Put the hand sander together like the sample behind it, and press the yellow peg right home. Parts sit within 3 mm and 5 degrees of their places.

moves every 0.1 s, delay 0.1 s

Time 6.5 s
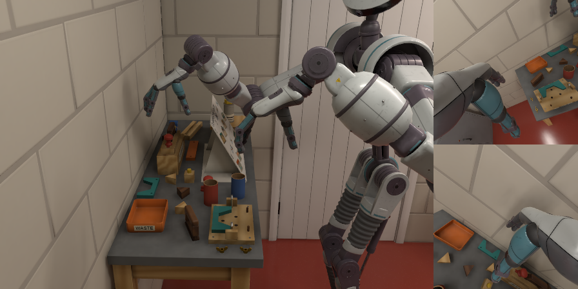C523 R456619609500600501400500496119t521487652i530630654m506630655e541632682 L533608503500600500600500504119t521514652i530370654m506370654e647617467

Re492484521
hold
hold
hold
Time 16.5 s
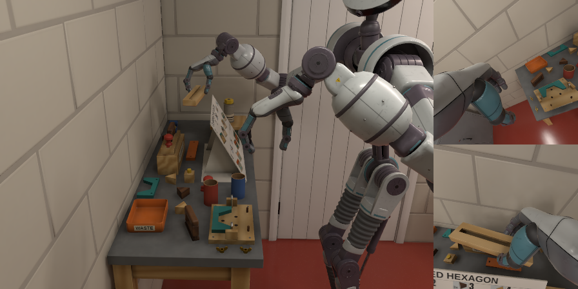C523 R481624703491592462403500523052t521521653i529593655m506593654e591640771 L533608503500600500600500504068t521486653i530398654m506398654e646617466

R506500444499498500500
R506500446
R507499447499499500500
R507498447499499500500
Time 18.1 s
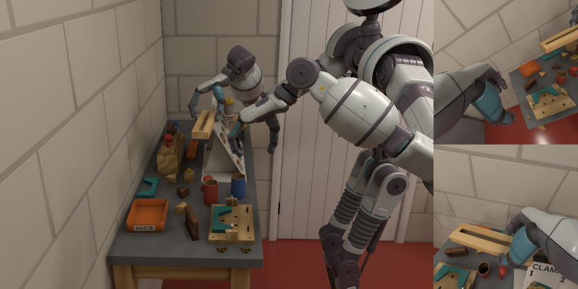C523 R492624605494591460401500516052t521521653i529593655m506593654e554647709 L525617516501600507600499500068t521486653i530398654m506398655e643614466

R505529457499499500500e495496486 L473528544508504501500
R504535464e503505489 L474529542508504501500
R504546474499499500500e512518492 L474531541508503501500
R503552482e517523498 L473530542508503501500
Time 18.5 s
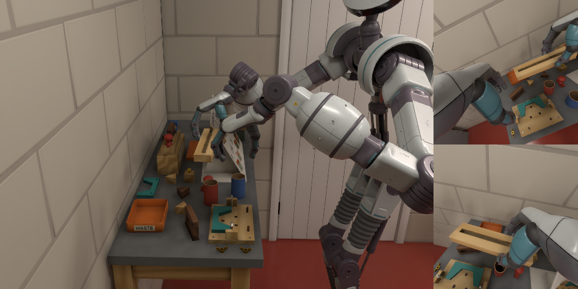C523 R494638587495592460401500515052t521521653i529593655m506593654e552647700 L514629534502598518600499495068t521486653i530398654m506398655e631623471

R502555491e520524506 L472530544509504501500
R502552498e521523509 L472530545508504500500
R502541502e518518510 L472530544508503500500
R502529503e513512508 L472530542507503500500
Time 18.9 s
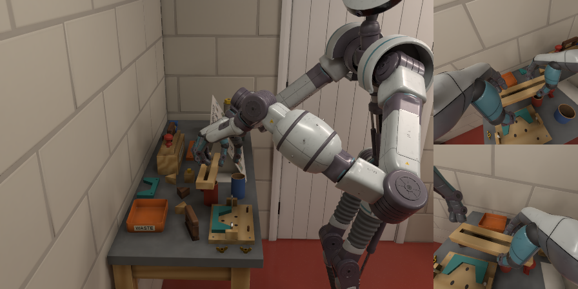C523 R495660583495592460401500514052t521521653i529593655m506593654e559657700 L502642553504596529599499489068t521486653i530398654m506398655e618637481

R501514502 L476527535506502500500
L481524526505502501500
L490519515
L497513506
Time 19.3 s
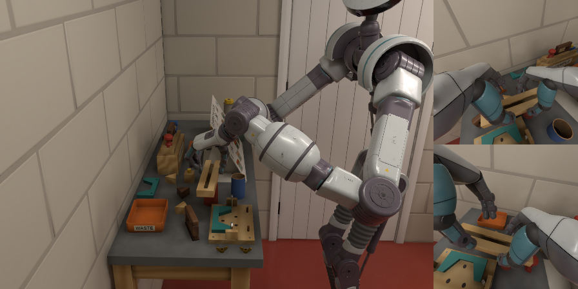C523 R495666583494591460401500514052t521521653i529593655m506593654e562660702 L493652568506593537599500485068t521486653i530398654m506398655e609648493

L500507500
hold
hold
hold
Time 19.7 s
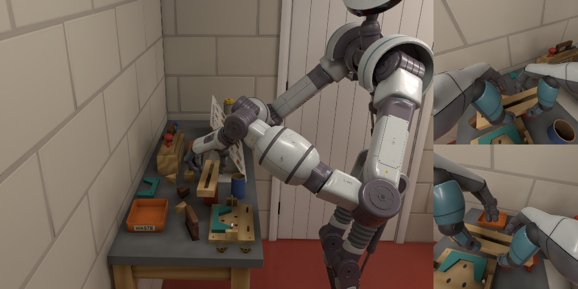C523 R495666583494591460401500514052t521521653i529593655m506593654e563660702 L493655568505593537599500486068t521486653i530398654m506398655e609650494

L500507500501499499500
L500515500501499498500
L500520500
L500520500500500499500
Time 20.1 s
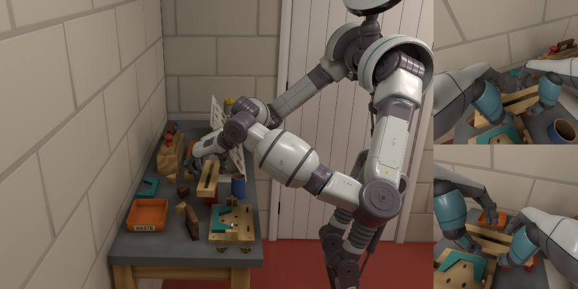C523 R495666583494591460401500514052t521521653i529593655m506593654e563660702 L493659568507592538599498487068t521486653i530398654m506398655e610651495

Rt501532493i501478495m500488497 L500518500
L500514500
L500507500
hold
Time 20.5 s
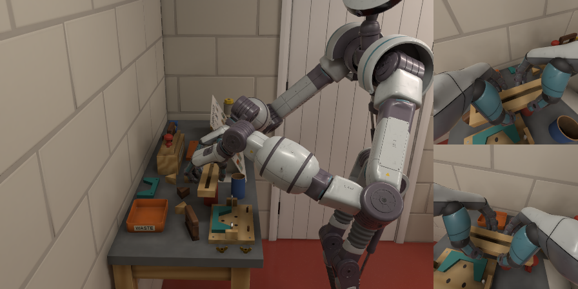C523 R495666583494591460401500514052t520521653i530592655m506593654e563660702 L493666568507592538599498487068t521486653i530398654m506398655e612653496

hold
R500500500 Lt500498500i500502500m500502500
Lt500495500i500505500m500505500
Li500505500m500505500
Rt503533493 Lt500496500i500505500m500505500
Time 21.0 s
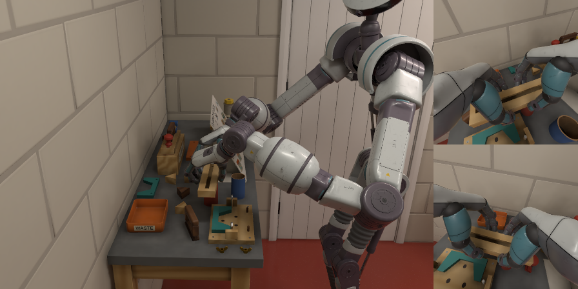C523 R495666583494591460401500514052t520521653i530592655m506593654e563660702 L493666568507592538599498487062t522484653i530401654m506401655e612653496

Lt500501500i500505500m500505500
Li500505500m500505500
Li500505500m500505500
Li500499500m500505500
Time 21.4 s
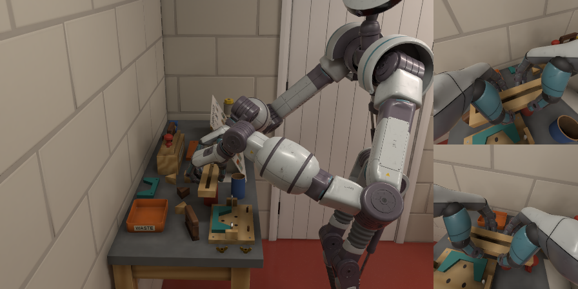C523 R495666583494591460401500514052t520520653i530592655m506593654e563660702 L493666568507592538599498487057t521484653i530407655m506407655e612653496

Rt504533492i499480495 Lt500493500i500503500m500501500
Lt501480497i500510498m500504498
Lt502469494i500518496m500508497
Lt502468493i500520495m500511496
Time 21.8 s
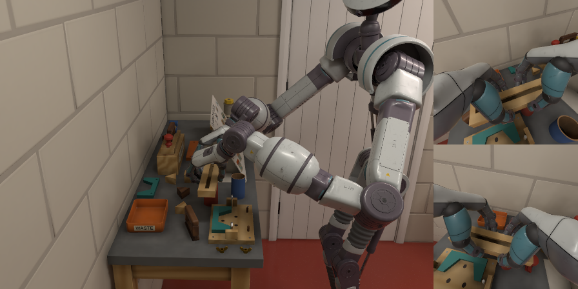C523 R495666583494591460401500514052t520520653i529592655m506593654e563660702 L493666568507592538599498487053t521482653i530408655m506408655e612653496

Lt502468493i500522495m500513497
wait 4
Rt505533493i500479495
hold
hold
Rt502517497i500489498m500494498
R500499501t499500500i499500500m500500501
R500498501i500501500m500501500
R500497502t499500500i500501500m500501500
Rt500501500i500501500m500501500 L500500500
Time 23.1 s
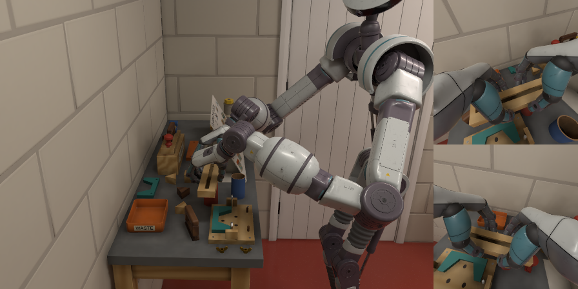C523 R495665584494591460401500514056t520518653i529594655m506594654e563660703 L493666568507592538599498487052t521481653i530409654m506408655e612653496

R500497502t501500500i500501500m500501500
R499492503501501500500t501496500i500505500m500505500
R498485506503503500500t501493500i500508500m500508500 L501499498
R497478515508507498500m500506500 L501498489501500500500
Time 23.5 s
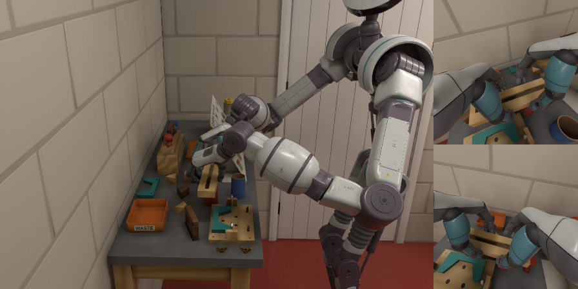C523 R495663585494592460401500515062t521515653i529597655m506598654e562659703 L493666568507592538599498487052t521481653i530409654m506408655e612653496

R497476526513511497500t501499500 L502498476
R496479534516514496500e477473495 L502499462t504467493
R496487537518515495500t500502500i501500500e472463502 L502502455
R495497533516513494500e477469503 L502501464
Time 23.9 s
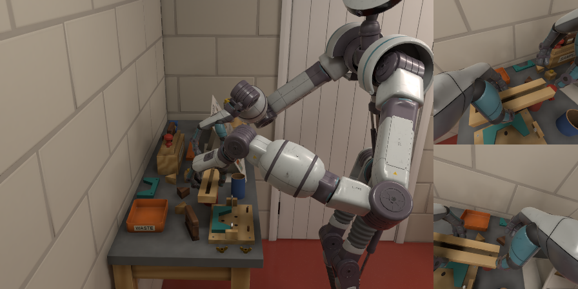C523 R493655595493597475404500529069t521512653i529602655m506602654e555652701 L493666559507592538599498487052t521481653i530409654m506408655e616651492

R495506525512510495500e484476504 L501500478
R497513521510509495500e479463513 L501501487
R496516520509508496500e477456518 L501498490
R496531514506505497500e489475514 L501498494
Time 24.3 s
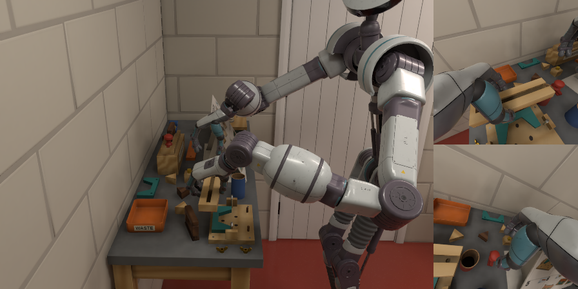C523 R492657609497600496411500546068t521513653i530602655m506602654e546638705 L494667547507592539599498487052t522481653i530409654m506408655e620648488

R498548507503503498500e502501508
R499546502501501499500e506511504
R499534501
R500523501
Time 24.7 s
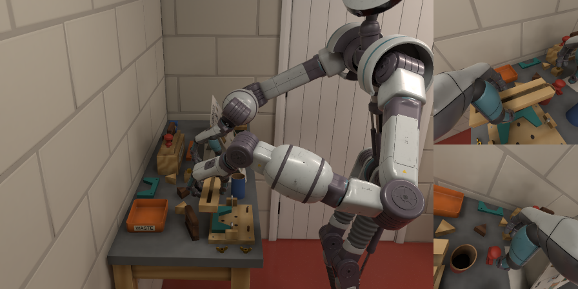C523 R491675612500600500413500549068t521513653i530602655m506602654e545634709 L494667546507592538599498487052t522481653i530409654m506408655e621647487

R501512501
R501504500
hold
hold
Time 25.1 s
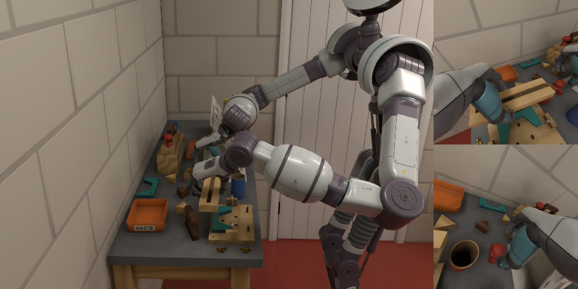C523 R491680612500600500413500549068t521513653i530602655m506602654e547637709 L494666546507592538599498487052t522481653i530409654m506408655e621647487

hold
R500505500t500502500i500498500m500498500
R501510499500501500500t500505500i500495500m500495500
R502513499
R501513498500501500500t500504500i500495500m500495500
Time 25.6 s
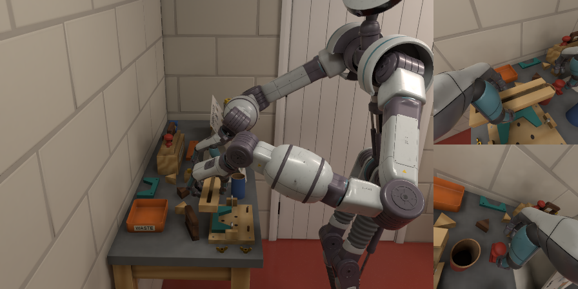C523 R492682612500600500413500550062t521516653i530599655m506599654e547638709 L494667546507592538599498487052t522481653i530409654m506408655e621647487

R501514499t500504500
R501515499i500497500m500499500e502503499
R501513500t501513498i500491499m500496499
R500508500t500501500i500499500m500499500
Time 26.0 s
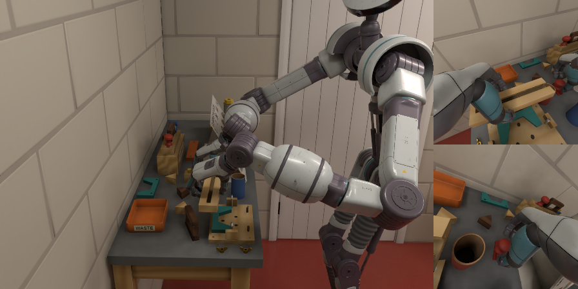C523 R492688611500600500414500551053t522521653i530594655m506596654e548641708 L494667546507592538599498487052t522481653i530409654m506408655e621647487

R500505500i500502500
hold
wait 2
Rt500504500i500496500m500497500
Rt500506500i500495500m500495500
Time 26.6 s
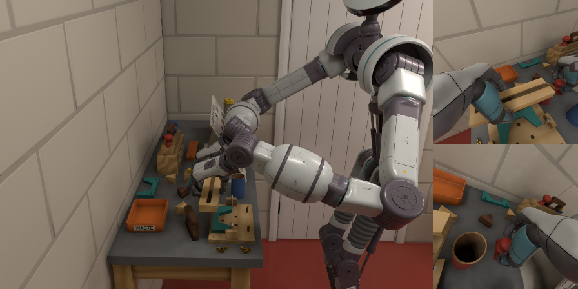C523 R492690611500600500414500551052t521522653i530594655m506594654e549641708 L494667546507592538599498487052t522481653i530409654m506408655e621647487

Ri500495500
Rt500505500i500495500m500495500 Lt502467493i499522495m501513496
Rt500504500i500495500m500495500
Rt500504500i500495500m500495500
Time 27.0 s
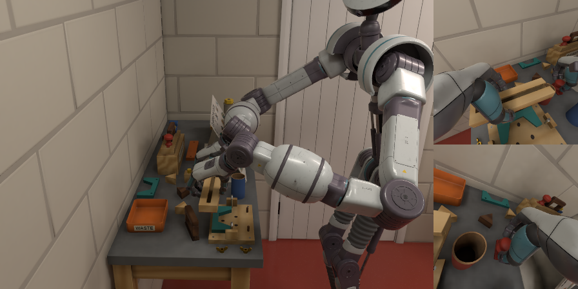C523 R492690611500600500414500551040t521527653i530588655m506589654e549641708 L494667546507592538599498487052t522481653i530409654m506408655e621647487

Rt500505500i500495500m500495500
Rt500500499i499500500m500495500
Rt500502500i500498500m499500500
Rt501514497i500491498m500498499
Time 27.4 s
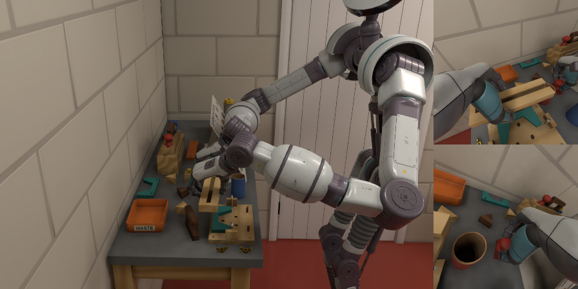C523 R492690611500600500414500551034t521529654i530585655m506583655e549641708 L494667546507592538599498487052t522481653i529409654m506409655e621647487

R501493500t502524494i500485496m500495498 L496499502500502500500
R501482500500498500500t502524494i499485496m501493498 L490499507500505500500
R501469497500491501500t502523494i499484496m501492498 L480499513500510500500
R502459494500483501500i499483495m501492497e489476512 L471501519500515500500
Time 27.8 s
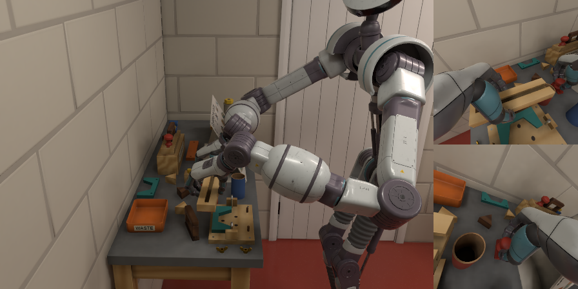C523 R492687611500600500413500550031t521532653i530584655m505583654e548640708 L492666547508592538599498483052t522481653i529409654m506409654e618647488

R504454492500477500500t502524493e488471517 L464499524500519500500
R506454492500474500500t503526493i500482495m500492497e490471520 L460497527499521500500
R506459492499472500500t503529491i499481494m500491497e493474522 L458497528499522501500
R505461489499472501500t503532489i499479493m500490496e494475520 L459497529499522501500
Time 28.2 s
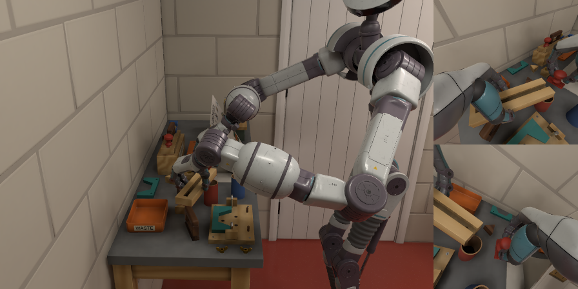C523 R494668608498600501402498521031t521532653i530583655m506583654e544629715 L478666557518592534591498458052t522481653i529409654m506409654e597647499

R500468487499476501500 L462497528499521501500
R493480485499484500500 L466496524499519501500
R490492487499492499500 L473498519500515501500
R491497491 L480499514500511501500
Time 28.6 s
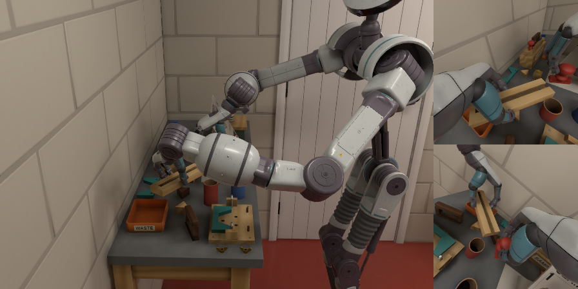C523 R493655603497600500401497487030t521532653i530583655m505582654e541621719 L463665568527592526573498432052t522481653i529409654m506409654e572640516

R495498495 L488499508499506501500
R499499498
hold
L501499500
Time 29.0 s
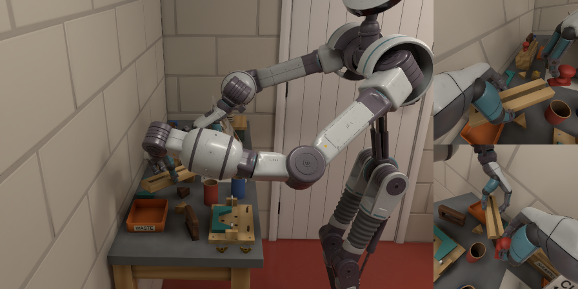C523 R491655600498600499401498485030t521532653i530583655m505582654e541620717 L457665572530593523565498424052t522481653i529409654m506409654e564636523

hold
R500500499
R500500497499500499500
R499500496
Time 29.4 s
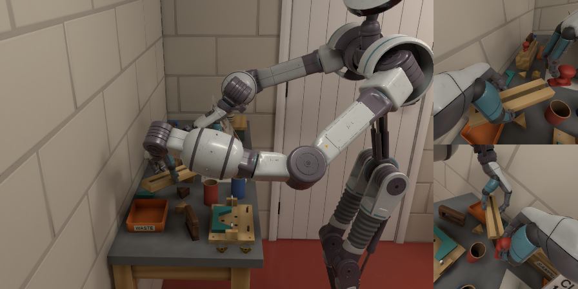C523 R491655600498600499401498485030t521532653i530583655m505582654e541620717 L457665572529593523565498424052t522481653i529409654m506409654e564636523

R498500497
R497500497
R497501498
R498503499
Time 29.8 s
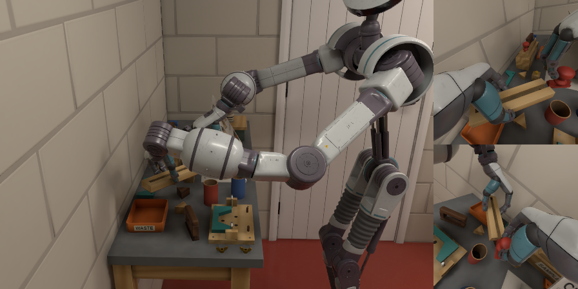C523 R490655599499600498401498485030t521532653i530583655m505582654e540621716 L457665572529593523565498424052t522481653i529409654m506409654e564636523

R500503499
R502501498500499500500
R502500498500497500500
R501500498500494500500
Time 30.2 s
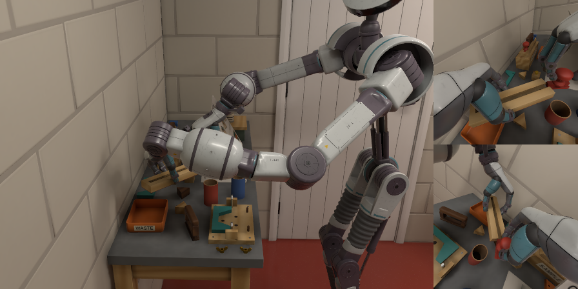C523 R489656598499600498401498485030t521532653i530583655m505582654e540621715 L457666572529593523565498424052t521481653i529409654m506409654e564636523

R500500500500491500500
R498500501500490500500
R497499501500489500500e500493510
R496499500500488500500
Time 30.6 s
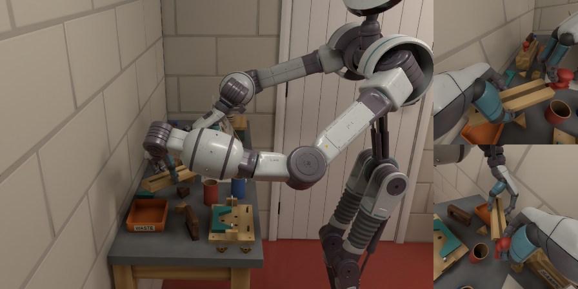C523 R490656598499600499404498473030t521532653i530583655m505582654e541620718 L457665572529593523565498424052t521481653i529409654m506409654e564636523

R495498500500490500500
hold
hold
R500500500499500500500
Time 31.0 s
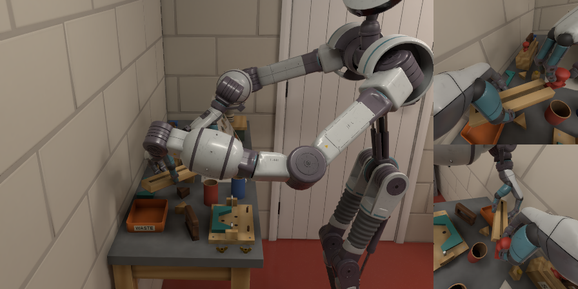C523 R488655598499600499408499461030t521532653i530583655m505582654e541618720 L457665572529593523565498424052t521481653i529409654m506409655e564636523

hold
hold
R497499496501498499500
R493499492502496499500
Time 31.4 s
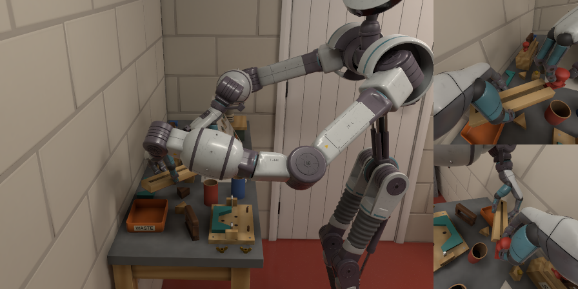C523 R488655598499600498408498461030t521532653i530583655m505582654e541618721 L457665572529593523565498424052t521481653i529409654m506409654e564636523

R488499488502496499500
R485499487501497499500
R483499485
R482500485500500500500
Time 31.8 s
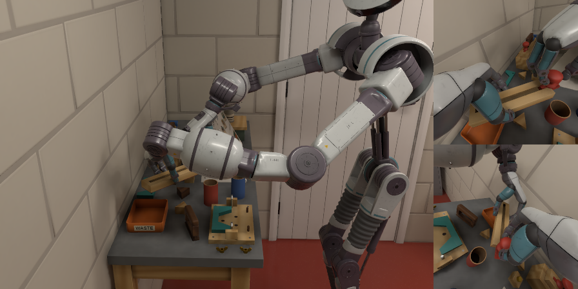C523 R483655593501600501410501456030t521532653i530583655m505582654e539616715 L457665572529593523565498424052t521481653i529409654m506409655e564636523

R484500486
R488498490500500500500
R494498494500500500500
hold
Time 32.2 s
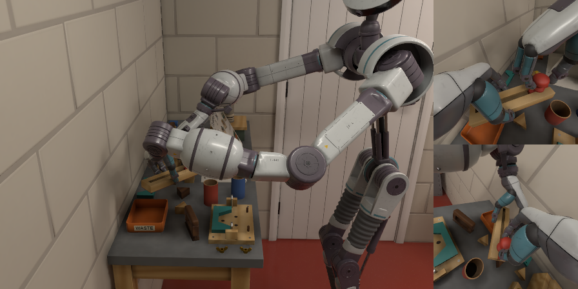C523 R477655588502600501410502456030t521532653i530583655m505582654e537615708 L457665572529593523565498424052t521481653i529409654m506409654e564636523

hold
R500500501
Rt502524493i499484495m501492497
Rt501508499i500494499m500497500
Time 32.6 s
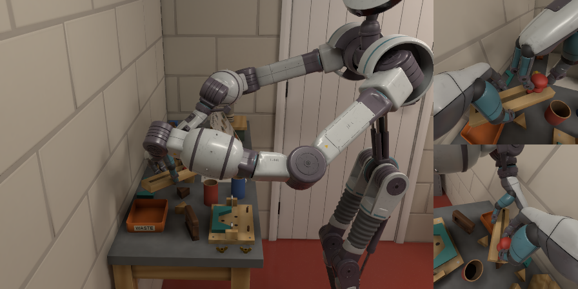C523 R476655587502600501410502456030t521532653i530583655m505582654e536615707 L457665572529593523565498424052t521481653i529409654m506409655e564636523

R500499499t500499500i500501500m500501500
hold
Ri500501500m500501500
R500498501t500500499i500501500m500501500e498495501
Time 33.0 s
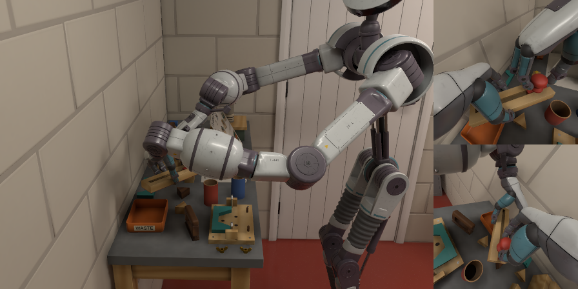C523 R476655587502600501410502456033t521530653i530584655m505584654e536615707 L457665572529593523565498424052t521481653i529409654m506409655e564636523

R501496500t500498500i500503500m500503500
R501489500t500494500i500507500m500507500
R502482499t500492500i500509500m501510500
R505473498i500506500m501507500
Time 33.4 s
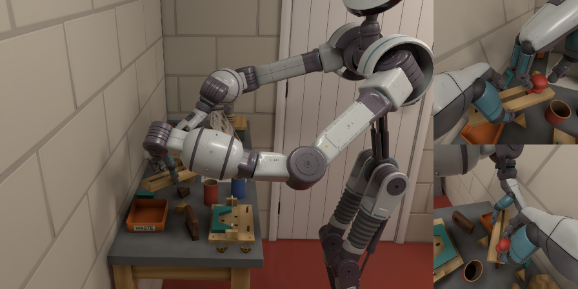C523 R476653587502600501410502456040t521527653i530588655m505588654e536613707 L457666572529593523565498424052t521481653i529409655m506409654e564636523

R512473494
R523487487499501499500
R533504481499502499500e500506490 L500498500
R537513478498503499500e501511488 L499489498
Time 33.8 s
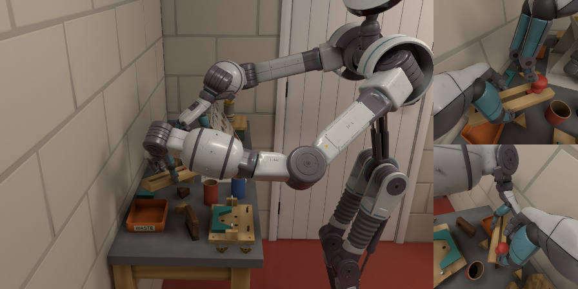C523 R481643584502600500410502456052t521522653i530594655m506595654e534610706 L457665572529593523565498424052t521481653i529409655m506409654e564636523

R533511477498503499500 L498475495501500499500
R524511471497503499500 L496459491
R513512463497504499500 L496450489
R497513459496504499500 L495443488500499499500
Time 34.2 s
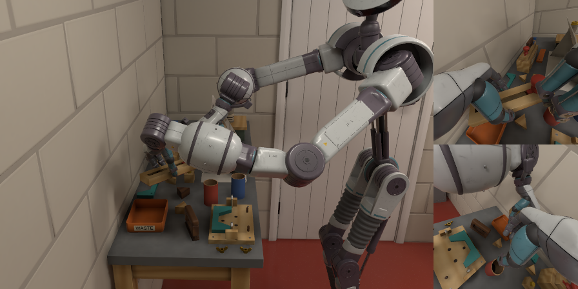C523 R494648573503600497408501460052t521521653i530594655m506595654e535615699 L456656571530593523565498424052t521481653i529409655m506409654e562632522

R485514458496504499500e501505462 L495444488
R478516459496504499500e502503461 L495447488501499499500
R475515459496504500500e503503460 L496451490
R476519462496504500500e505506463 L497460492501500499500
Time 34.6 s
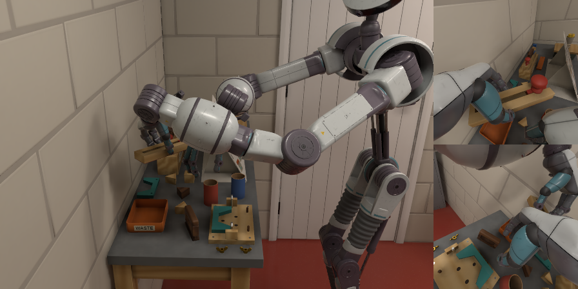C523 R490654556505600491406502466052t521521653i530594655m506595654e535618682 L454633566530592524566498425052t521481653i529409655m506409654e557620520

R479525467496503500500e504500469 L498473495
R484533476497503501500e499488480 L498486497500500499500
R487534484497502502500e495479489
R492533493498501501500e496485495 L500500501
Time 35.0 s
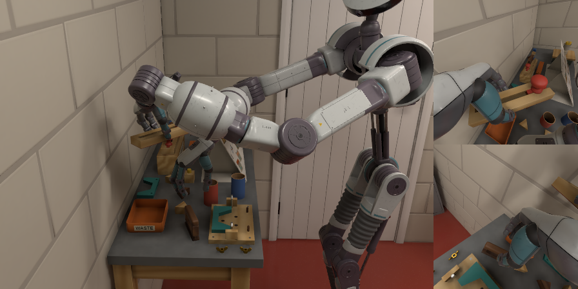C523 R481665541505599487405501470053t521521653i530594655m506595654e536616668 L453620563531592525566498425052t521481653i529409655m506409654e554613521

R495525499e499496499 Lt504467493m500513497
R498512501
R500504501
hold
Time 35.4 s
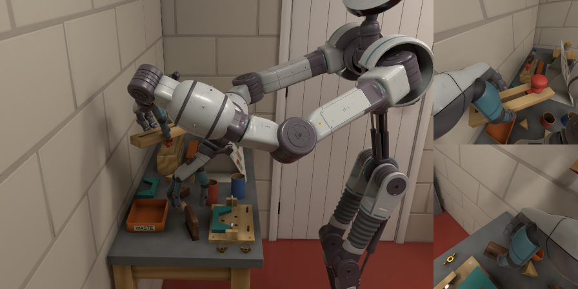C523 R478676539505599486404500471053t521521653i530594655m506595654e535613666 L453620563531592525566498425052t522481653i529409655m506409655e553613521

hold
R500507501t501502500i500497500m500498500 L500500500
R500515501t501505500i500494500m500495500
R500519501
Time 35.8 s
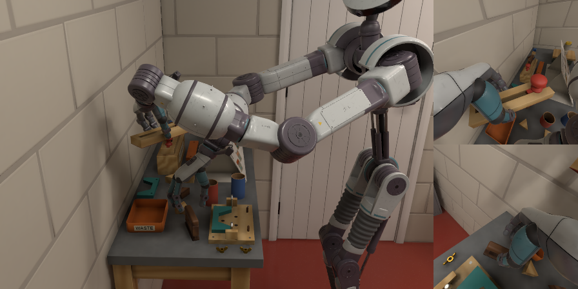C523 R478676539504599485404500471052t521522653i530594655m506594654e535614666 L453620563531592525566498425052t522481653i529409655m506409655e554613521

R500518500t500504500i500496499m500495500
R501516501t500503500i500498500
R501513501t500501500i500497500m500499500
R500507501t500509499i500493499m500498499
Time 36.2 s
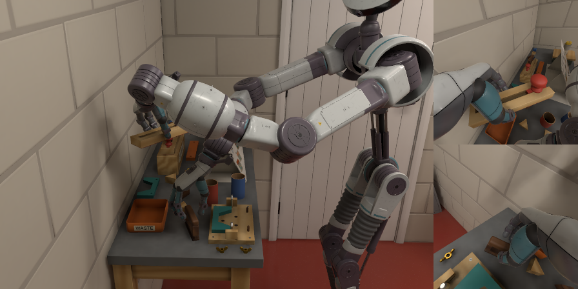C523 R478684540505599485404500471040t522527653i530588654m506588654e537618665 L453620563531592525566498425052t522481653i529409655m506409655e554613521

Rt500501500i499500500m500499500
Rt500504500i500499500m500498500
Rt500497501i500504501m500501501
Rt500499500i500499500m500499500
